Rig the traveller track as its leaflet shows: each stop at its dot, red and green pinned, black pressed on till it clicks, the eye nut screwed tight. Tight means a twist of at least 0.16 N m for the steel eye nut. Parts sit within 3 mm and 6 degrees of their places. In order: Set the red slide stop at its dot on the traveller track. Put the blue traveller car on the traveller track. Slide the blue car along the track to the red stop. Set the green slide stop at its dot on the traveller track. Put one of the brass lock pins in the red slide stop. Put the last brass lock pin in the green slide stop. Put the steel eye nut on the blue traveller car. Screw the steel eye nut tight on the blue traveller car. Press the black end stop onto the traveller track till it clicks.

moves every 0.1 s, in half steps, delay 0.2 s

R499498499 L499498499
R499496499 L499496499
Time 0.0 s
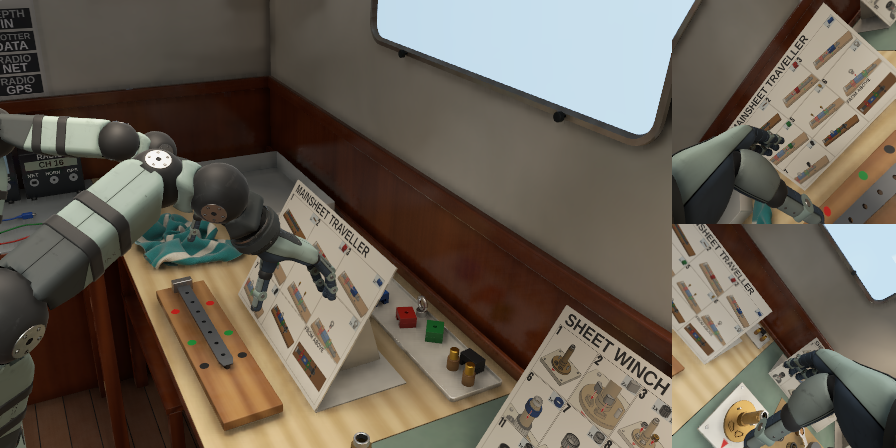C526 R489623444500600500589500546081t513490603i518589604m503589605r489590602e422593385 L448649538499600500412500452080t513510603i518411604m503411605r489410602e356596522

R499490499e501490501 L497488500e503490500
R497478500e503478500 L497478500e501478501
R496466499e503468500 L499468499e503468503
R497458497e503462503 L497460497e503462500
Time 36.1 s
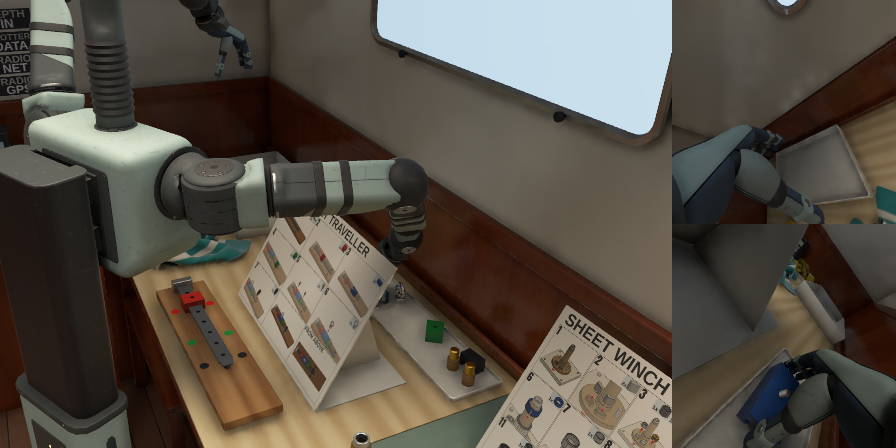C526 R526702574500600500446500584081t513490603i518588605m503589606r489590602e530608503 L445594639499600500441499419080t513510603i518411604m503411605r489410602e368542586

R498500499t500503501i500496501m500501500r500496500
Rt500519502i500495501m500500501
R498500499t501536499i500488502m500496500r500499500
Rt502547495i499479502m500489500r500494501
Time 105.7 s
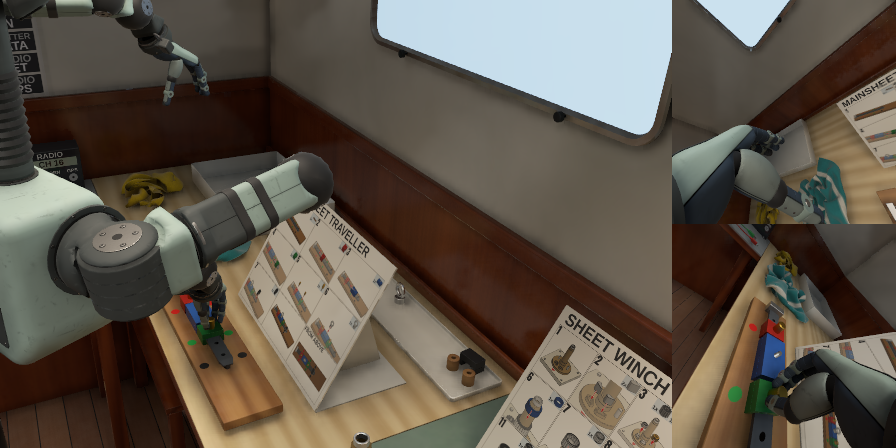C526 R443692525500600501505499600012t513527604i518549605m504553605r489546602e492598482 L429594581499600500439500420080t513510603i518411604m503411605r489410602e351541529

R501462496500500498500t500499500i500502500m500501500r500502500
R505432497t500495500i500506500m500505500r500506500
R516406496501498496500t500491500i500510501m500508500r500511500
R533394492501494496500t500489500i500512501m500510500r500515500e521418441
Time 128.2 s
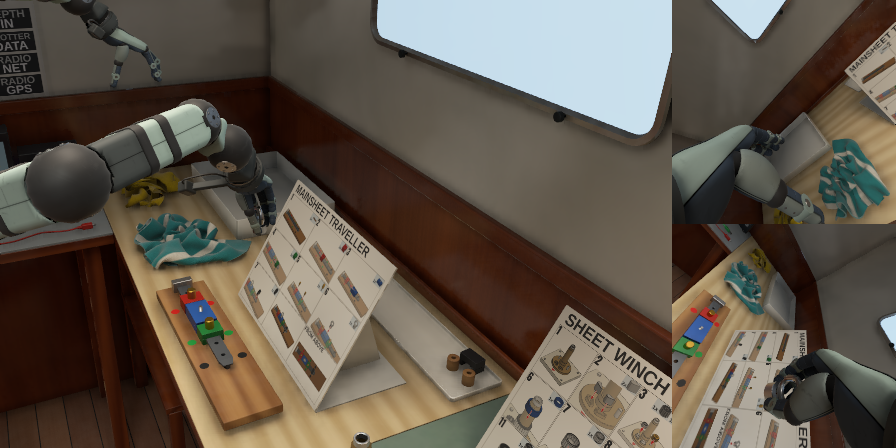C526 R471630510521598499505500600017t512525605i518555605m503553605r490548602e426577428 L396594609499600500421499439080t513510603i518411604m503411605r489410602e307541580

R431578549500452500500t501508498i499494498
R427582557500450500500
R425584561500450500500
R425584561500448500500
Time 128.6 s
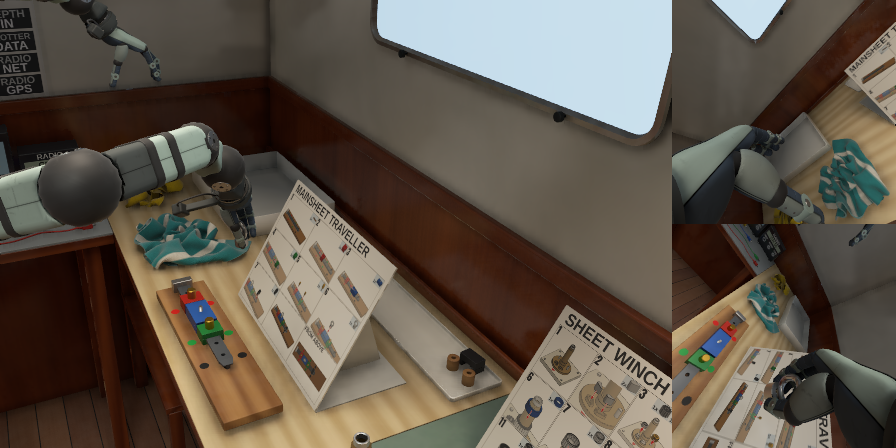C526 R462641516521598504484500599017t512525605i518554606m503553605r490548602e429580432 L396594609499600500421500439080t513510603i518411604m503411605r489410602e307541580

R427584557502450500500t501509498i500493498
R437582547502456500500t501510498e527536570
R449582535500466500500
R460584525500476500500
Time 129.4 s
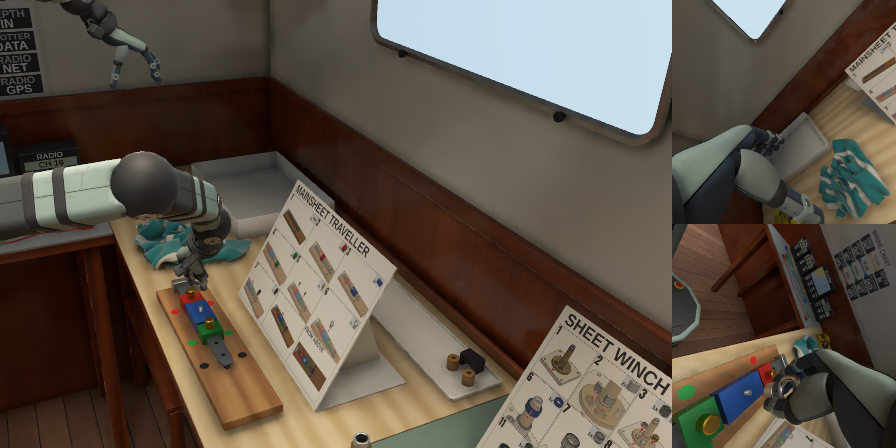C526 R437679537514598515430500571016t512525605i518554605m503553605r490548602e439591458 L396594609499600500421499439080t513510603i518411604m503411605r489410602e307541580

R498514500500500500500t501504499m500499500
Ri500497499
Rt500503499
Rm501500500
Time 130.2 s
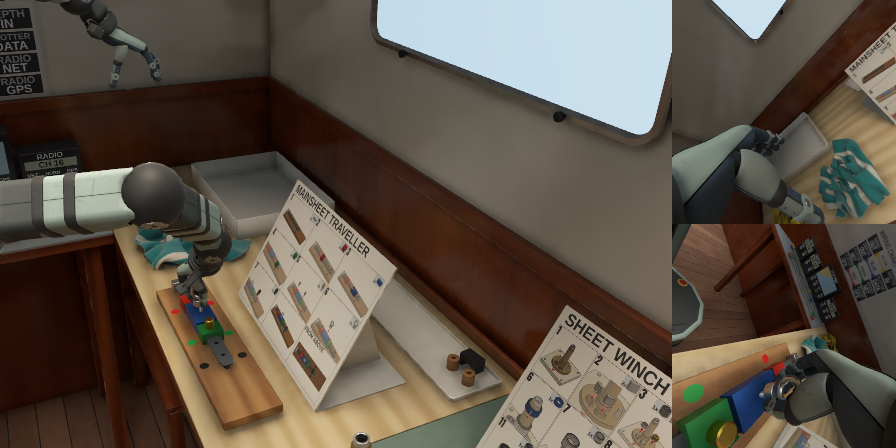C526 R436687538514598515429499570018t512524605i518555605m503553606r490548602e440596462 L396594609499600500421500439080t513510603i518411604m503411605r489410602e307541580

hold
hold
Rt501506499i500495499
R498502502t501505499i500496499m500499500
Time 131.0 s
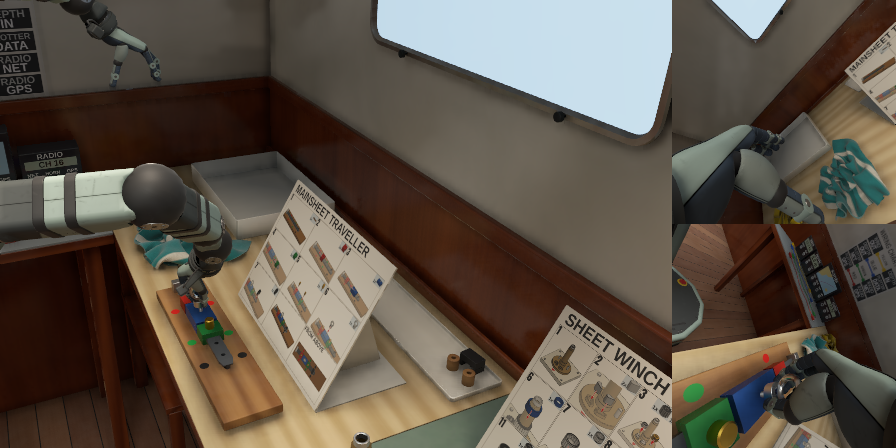C526 R437688538514598515429499570017t513524605i518555606m503553606r490548602e440596462 L396594609499600500421499439080t513510603i518411604m503411605r489410602e307541580

R498510498
R498510498t501506499i500497499
R498504500t501508498i500495498
Rt501509498m500499499
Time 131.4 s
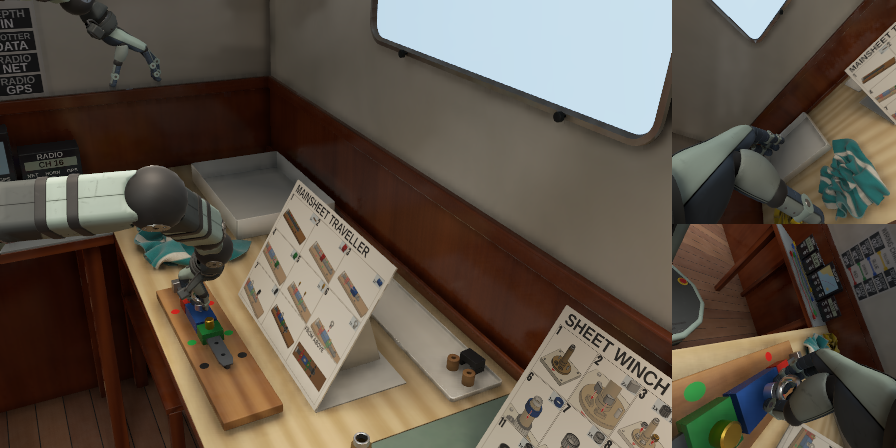C526 R437691539514598515429499570018t512523605i518555606m503553606r490548602e440598463 L396594609499600500421499439080t513510603i518411604m503411605r489410602e307541580

Rt501510498i499495499
Rt501512497i499493499m500498499
R498500500500502500500t502516495i499491498m500496499
R498500500500518500500t503524491i499485495m500494498
R498502502500540500500t503525490m501494497
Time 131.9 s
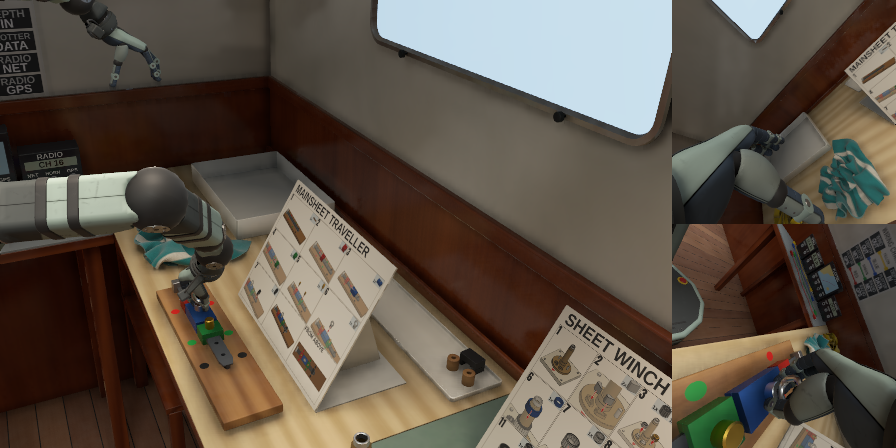C526 R437691539514598515429499570016t512525605i518554606m503553605r490548602e440598464 L396594609499600500421500439080t513510603i518411604m503411605r489410602e307541580

R498502502500566500500t504524491e501516470
R498502502500586498500t504523492m501494498
R500502502500598498500t504522492
R500502502500602500500t504521492i500486495e502512524
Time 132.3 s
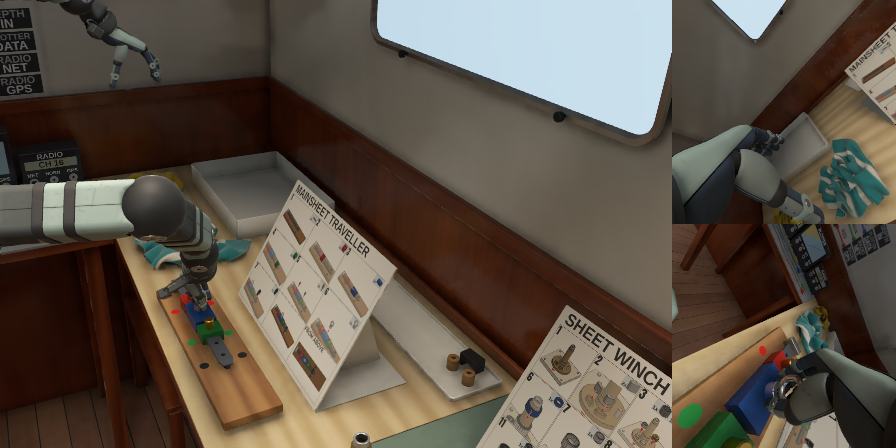C526 R437691539518598509458499591015t512526604i517554605m504552605r490548602e440600459 L396594609499600500421500439080t513510603i518411604m503411605r489410602e307541580

R502502502500590500500t503519493i500487496m500495498
R502502502500574500500t503518494i500488496
R502502502500550498500t503517495i499489497m500496499
R502502500500530498500t503516495m500497499
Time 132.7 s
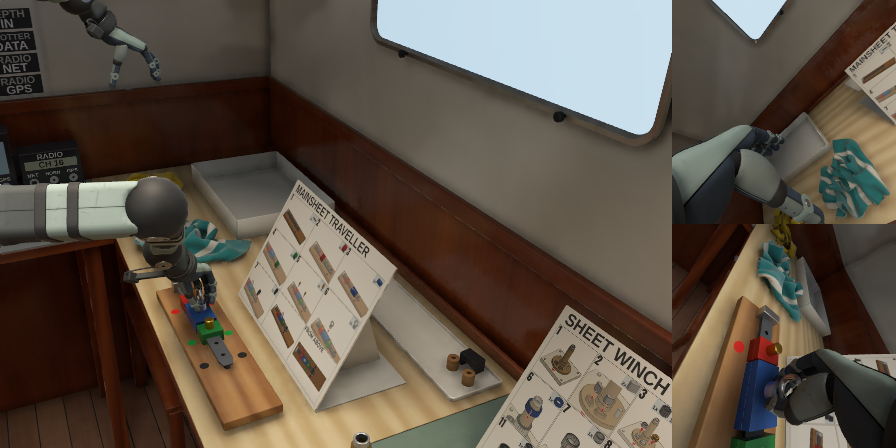C526 R436691539520598496523500597015t512526604i519554605m504552605r490548602e440601462 L395594609499600500421500439080t513510603i518411604m503411605r489410602e307541580

Rt504516495i498490497
Rt504515495i499491497
R502502498500502500500t504514496i499492497m500498499
hold
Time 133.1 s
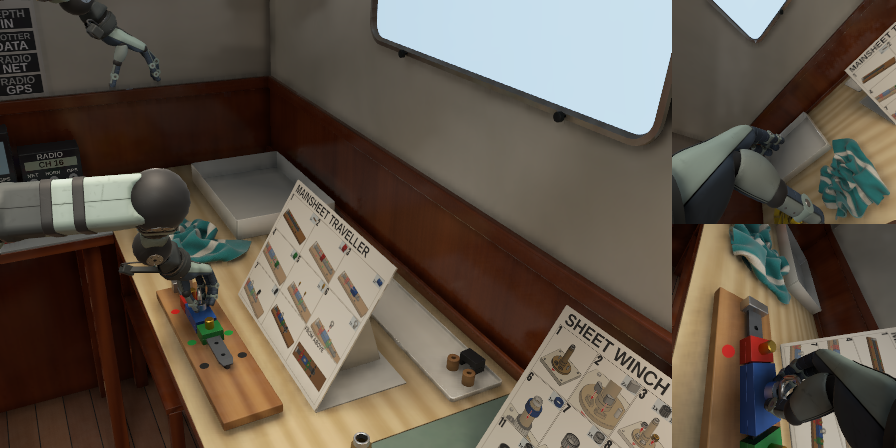C526 R436691539519598492541499591015t512525605i518554605m503551605r490548602e440601469 L395594610499600500421500439080t513510603i518411604m503411605r489410602e307541580

Rt504517495i499490497m500497499
Rt503514496i499492498m500498499
Rt501505499i500497500m500499500
R500500500t500499500i500501500m500501500
Rr500501500
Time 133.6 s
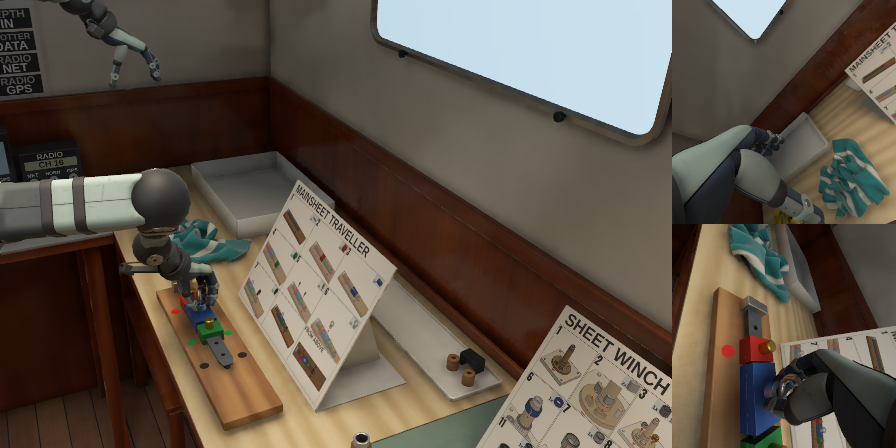C526 R436691539519598492542499591016t512525605i518554605m503552605r490548602e440601469 L395594609499600500421500439080t513510603i518411604m503411605r489410602e307541580

R502498500t500499500m500501500r500502500
R500496498i500501500m500502500
R500490498500500502500t500498500i500503500m500504500r500504500
R498474498502502504500t500494499i500507500m500508500r500509500
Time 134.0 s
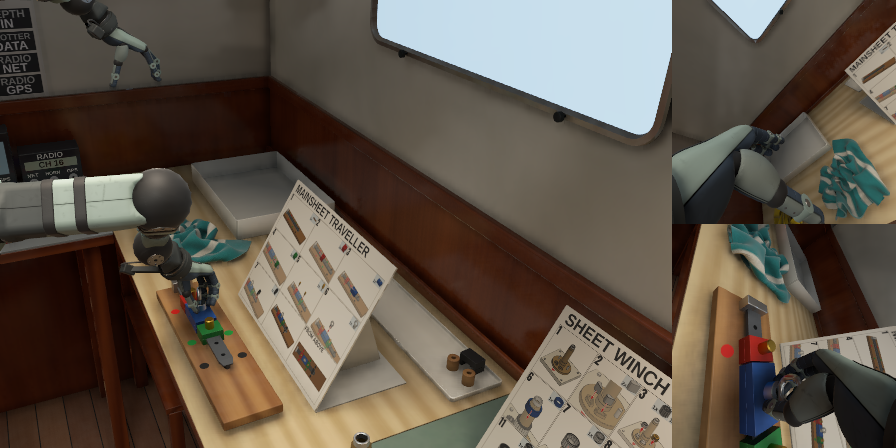C526 R437691539519598492542499591019t512522605i518555605m503553605r490549602e440601469 L396594610499600500421499439080t513510603i518411604m503411605r489410602e307541580

R498460498504508508500t500491499i500509500m500510500r500512500
R496456500506524510500t500493500m500508500r500510500e496478502
R496460502506542512500i499503500m500505500r500508500e494484524
R496468506508556512500r500505500
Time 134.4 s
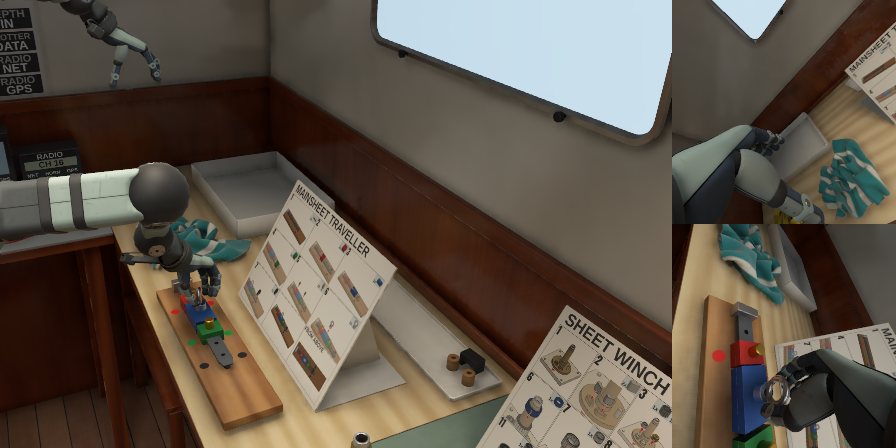C526 R437685539514599493546499589033t512516604i518563605m503561605r490559602e440598467 L396594609499600500421499439080t513510603i518411604m503411605r489410602e307541580

R498474508508566510500
R496478508508568508500
R494480508510564506500e471468579
R496486504508550504500e469464567
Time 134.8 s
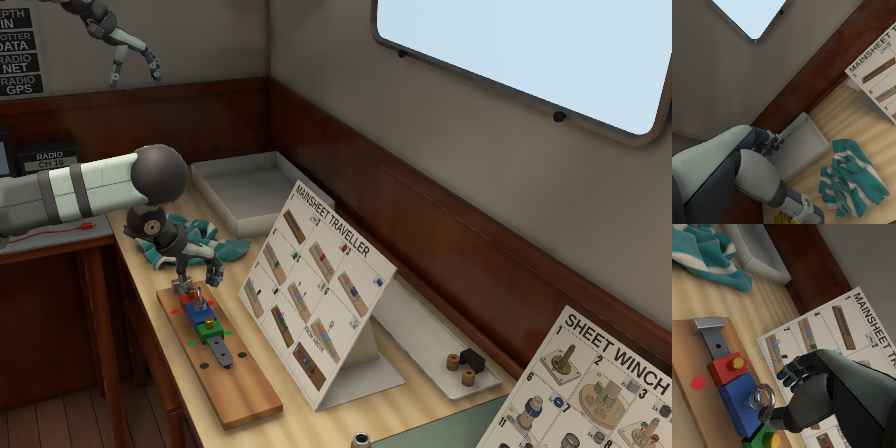C526 R436679541504600495578500562039t512513605i517564605m503564605r490565602e438594476 L396594609499600500421499439080t513510603i518411604m503411605r489410602e307542580

R498490502506534502500e473470549
R498494498502518500500
hold
R500500498500502500500
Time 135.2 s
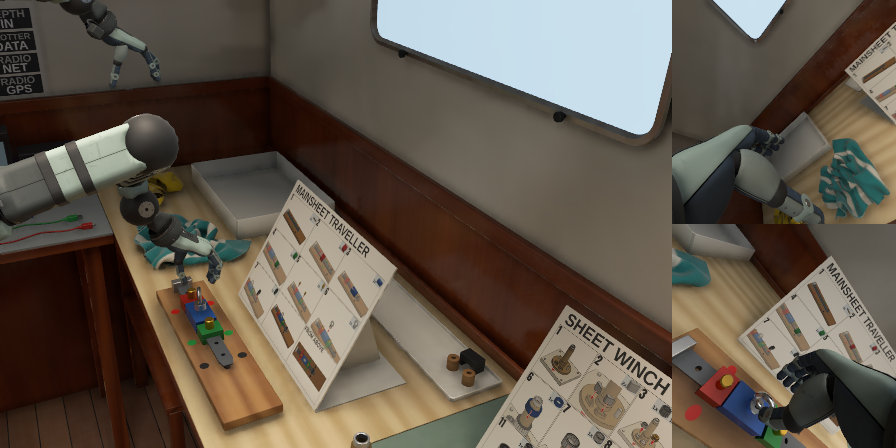C526 R436677542500600500593500536039t512513605i517564605m503565605r490565602e432587489 L395594610499600500421499439080t513510603i518411604m503411605r489410602e307541580

hold
hold
R496504498500506500500t501503500i500498500m500499500r500498500
R496510498500510500500t501507500i500494500m500495500r500495500e490500520
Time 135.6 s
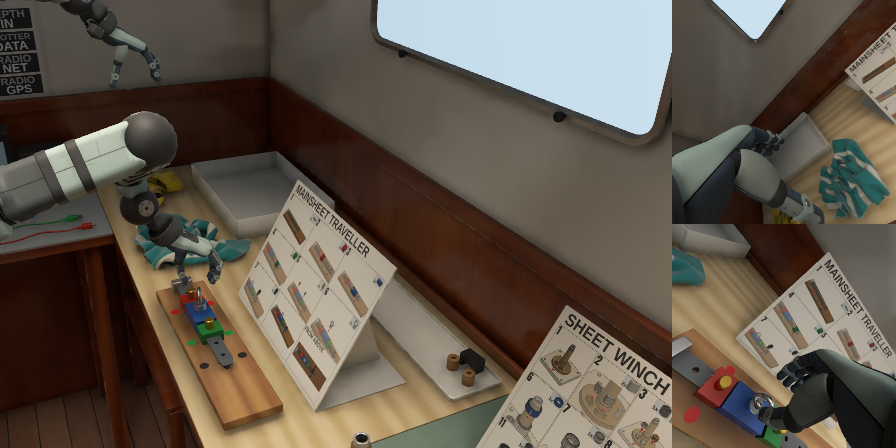C526 R436677542501600500594500533039t512513605i517564605m503565605r490565602e432587490 L396594610499600500421499439080t513510603i518411604m503411605r489410602e307541580

R496518498500510500500t501510500i500491500m500492500r500492500e488500524
R498524498500510500500t500511500i500492500m500489500r500490500e487504528
R500528498500526500500t500505500i500494500m500495500r500495500e475506546
R504524500500546500500t500504500i500495500m500495500r500495500e461502563
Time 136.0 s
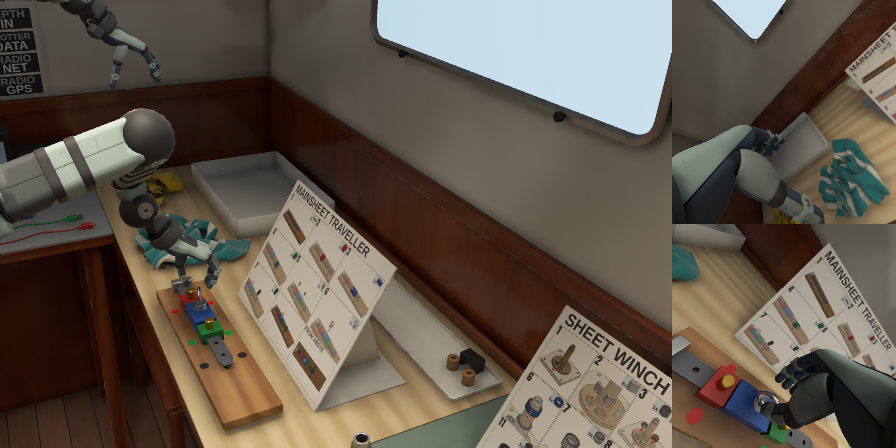C526 R435680542500600500596500527025t513521605i517558606m503559605r490559602e430587494 L396594610499600500421500439080t513510603i518411604m503411605r489410602e307541580

R504514500500558500500t500504499i500496499m500499500e449494569
R504502500500560500500t501514496i500492498m500496499e445488563
R504498498500558498500t500501500i500499500m500499500e449490553
R504496496500548498500t500506498i500497499m500498499e457494541
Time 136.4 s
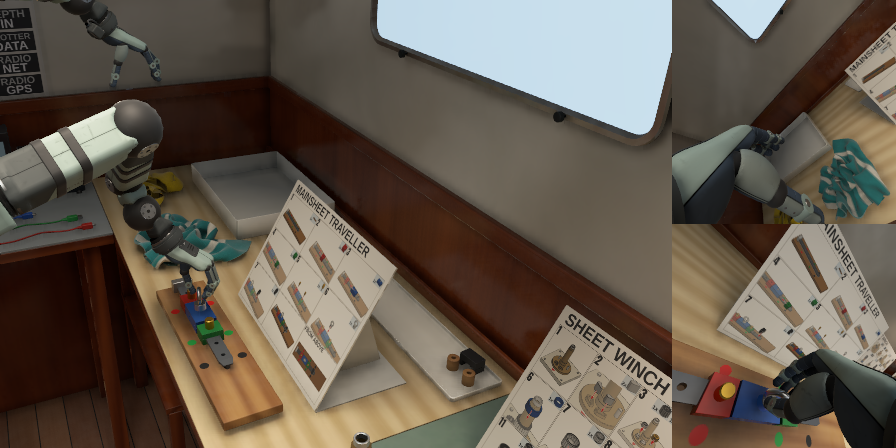C526 R436684542500600500600500494013t513527604i517551605m503553605r490553602e423587505 L396594610499600500421499439080t513510603i518411604m503411605r489410602e307541580

R504498496500528500500t501508497i500497499m500498499r500498499
Rt501506498i500498499m500499500
Rt500504499i500499500
Rt500502499r500499500
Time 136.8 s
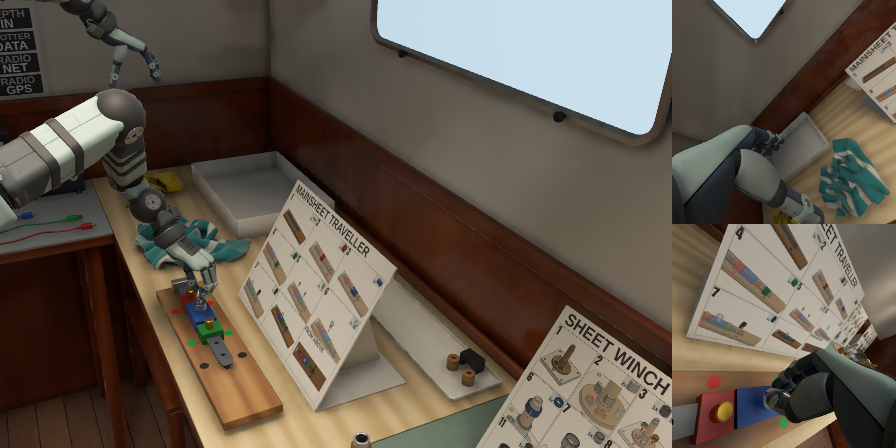C526 R437684542500600499594500466007t513530603i517548604m503551604r490554602e414585513 L395594610499600500421500439080t513510603i518411604m503411605r489410602e307542580

R500496496500496500500t500502500i500500501r500500501
R498486498500480500500t500501500i500500499r500501500
R494476500500456500500i500500499
R492472498502420500500r500500499
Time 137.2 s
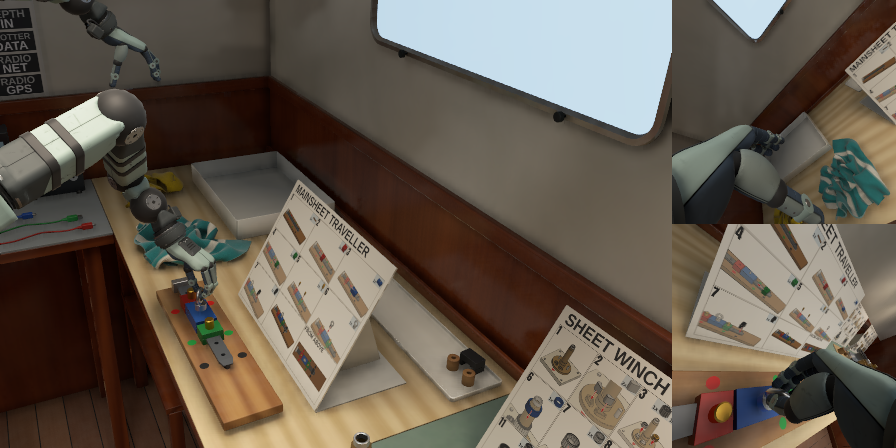C526 R437684542500600499595500468008t513529604i517548605m503551605r489554603e414585513 L395594610499600500421499439080t513510603i518411604m503411605r489410602e307542580

R488476494502396500500t500499500i500502501r500499500
R488484492500394500500t500498500i500503501m500501500
R490494492500406500500t500497500i500503501
R494498494502412500500t500497501i500503501e546486407
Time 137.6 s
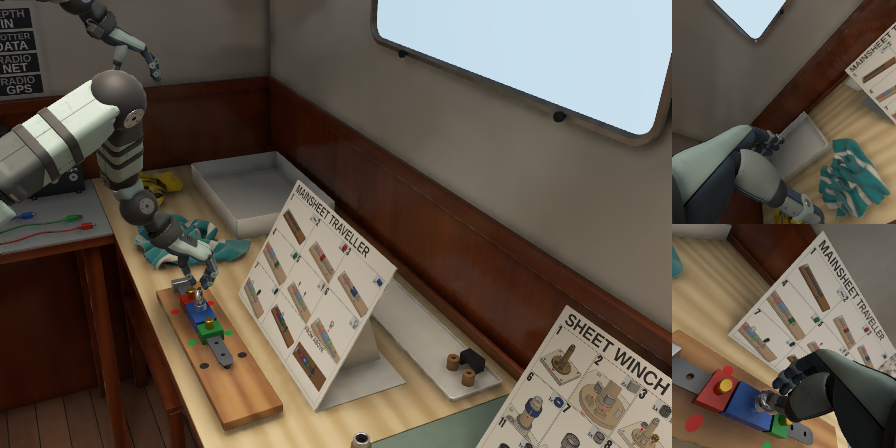C526 R435679542500600500596500527008t513530604i517549604m503551605r490553602e418575504 L395594610499600500421500439080t513510603i518411604m503411605r489410602e307542580

R494500494502412502500e529482423
R494498492500410502500e521488434
R494496490500406500500e527506434
R496498490502398500500
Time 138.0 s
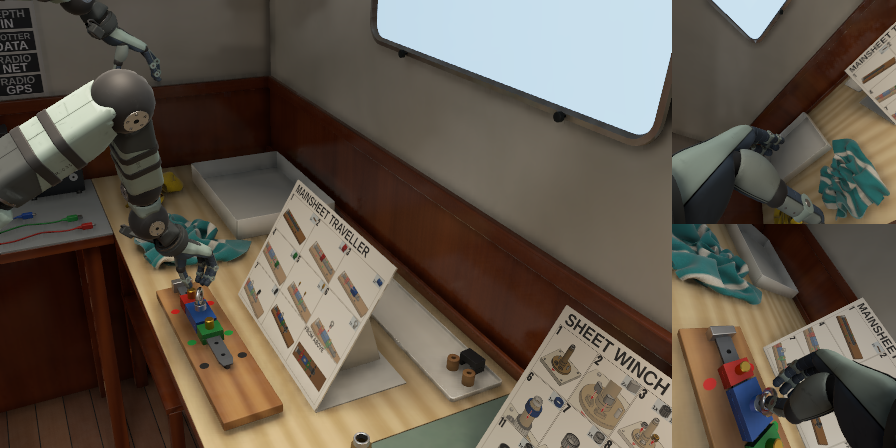C526 R434679541500600500566500575013t513527604i517552605m503552605r490553602e425570487 L396594610499600500421499439080t513510603i518411604m503411605r489410602e307541580

R500498490502388502500
R502500488500382502500
R504500488500380502500
R506500490500378500500
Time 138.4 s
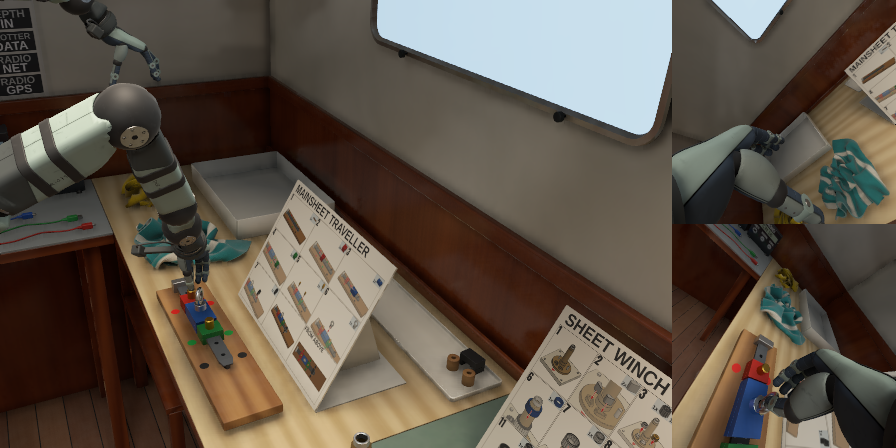C526 R434678539501600500488500599013t513526605i517552605m503552605r490553602e430572476 L396594609499600500421500439080t513510603i518411604m503411605r489410602e307542580

R506500490500378500500
R506500492500378500500
R506504494498392500500
R504512496498420500500
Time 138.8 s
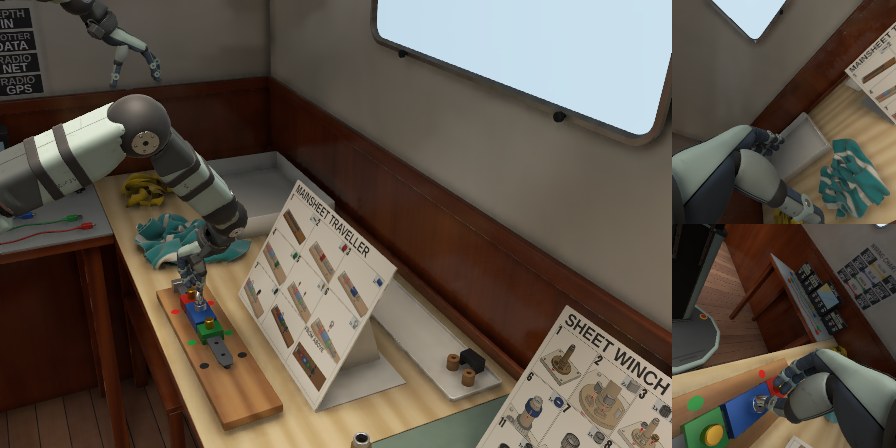C526 R436678537500600501415500553013t513526605i517552605m503552605r490553602e431578484 L396594610499600500421499439080t513510603i518411604m503411605r489410602e307542580

R502522496498458502500
R498526496500504500500
R494524496500546500500
R490512496500586500500
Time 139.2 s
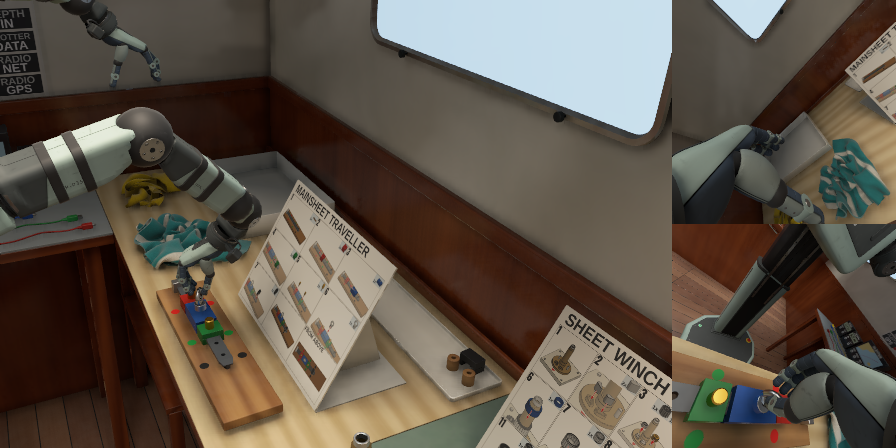C526 R437682536499600500400499508013t513526605i517552605m503552605r490553602e429587496 L396594610499600500421499439080t513510603i518411604m503411605r489410602e307542580

R488502500500612500500
R490496504500620498500e517462422
R492496506500620498500e511470432
R494498508502620500500
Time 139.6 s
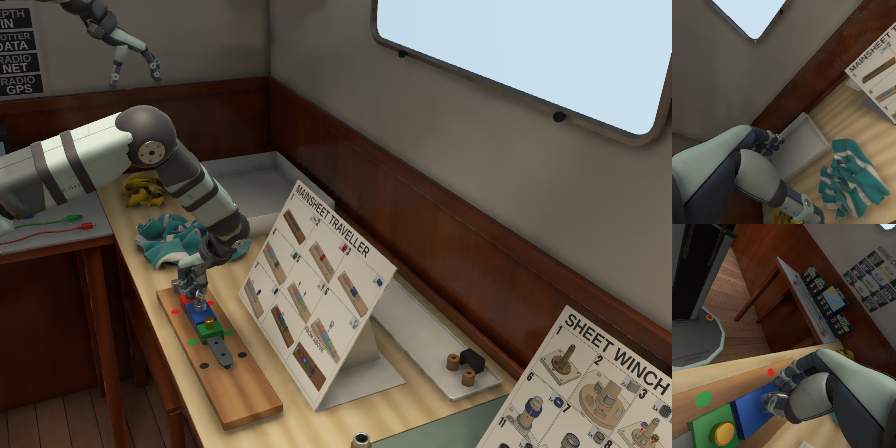C526 R435684536500600500426500567014t512526605i517552605m503552605r489555603e432583487 L396594609499600500421499439080t513510603i518411604m503411605r489410602e307542580

R498500510502620500500r500497499
R500498512500616498500t500502499
R502498510500610498500r500496499
R502498510500598498500t500503499
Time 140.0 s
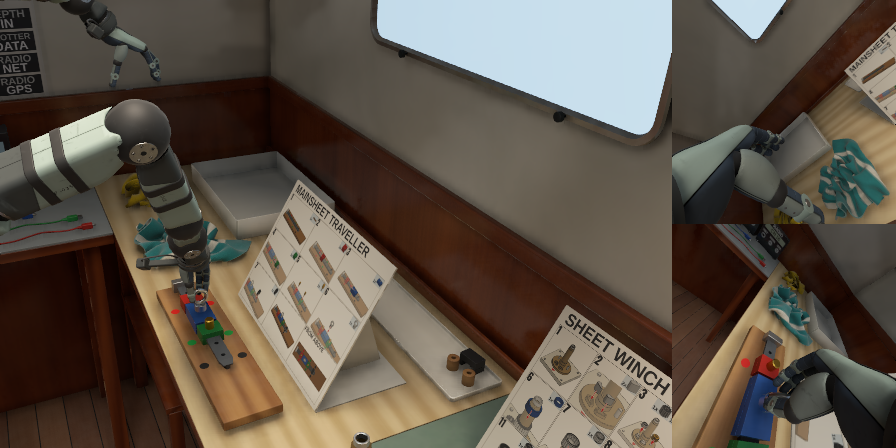C526 R434684538499600500505500600015t513525605i517552605m503552605r489555602e433578476 L396594609499600500421499439080t513510603i518411604m503411605r489410602e307541580

R504498508500588498500
R504498508502586498500r501496499
R504498506502586500500t500504499
R506498504500586500500
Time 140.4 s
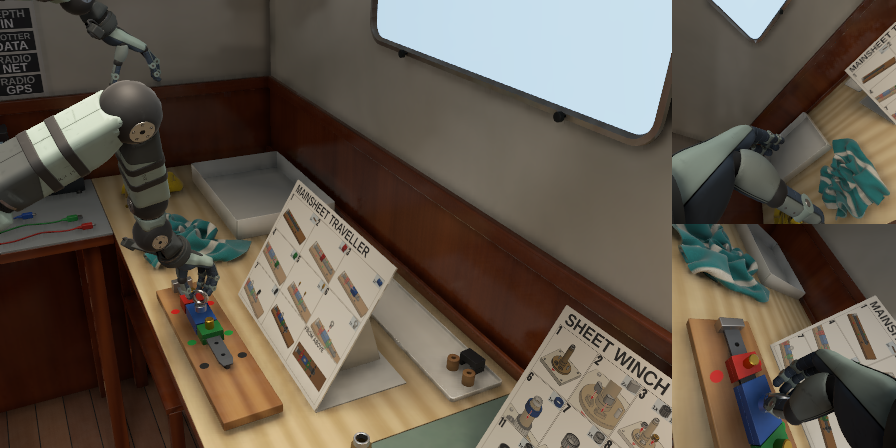C526 R434684540500600499562500579015t513525605i517552605m503552605r489554602e428574487 L396594610499600500421499439080t513510603i518411604m503411605r489410602e307541580

R506500502498594500500
R508500502498608500500t500504499
R506500500500606498500t500504499r500496499
R504500498500582498500e483542538
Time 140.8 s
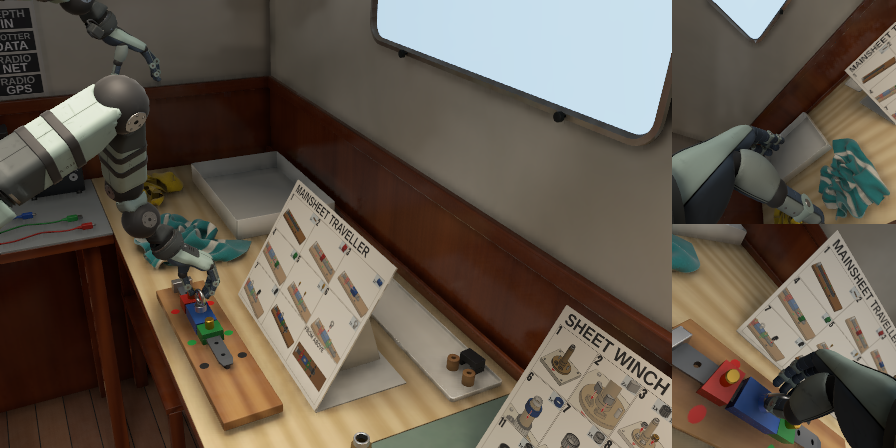C526 R436684542500600500598500517014t513525604i517552605m503552605r490553602e418577505 L396594610499600500421499439080t513510603i518411604m503411605r489410602e307541580

R500500496500550500500t500504499
R500500496500524502500
Rt500504500
hold
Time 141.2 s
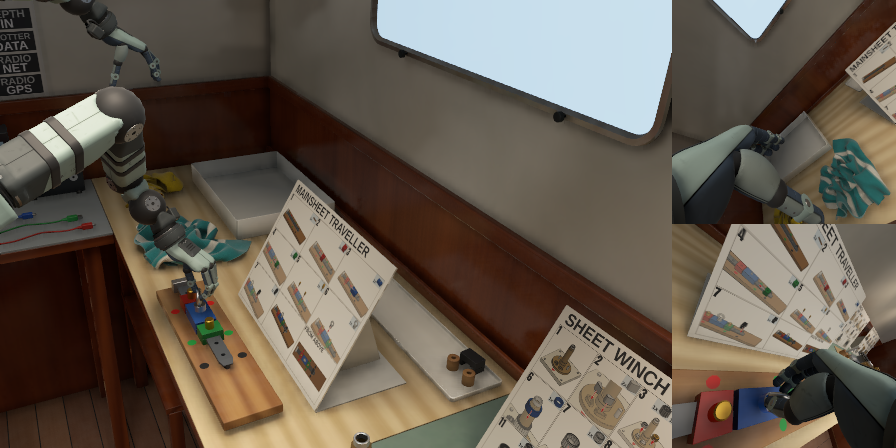C526 R437684542500600500594500467013t513527604i517552605m503552605r490553602e414584513 L396594610499600500421499439080t513510603i518411604m503411605r489410602e307541580

Rt499503500
hold
hold
R500502496
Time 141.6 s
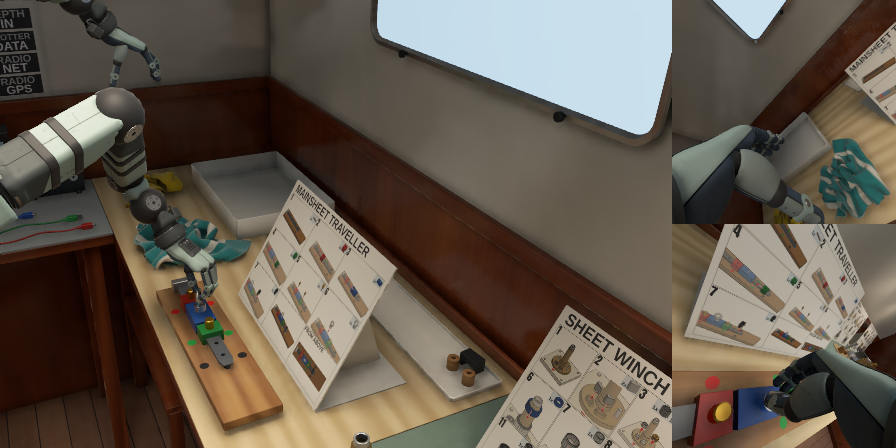C526 R437684542500600500594500466012t513527605i517552605m503552605r490553602e414584514 L395594610499600500421500439080t513510603i518411604m503411605r489410602e307541580

Rt499502499r500496498
hold
R500500496t499501499
Rr500498499
R498498496500498500500
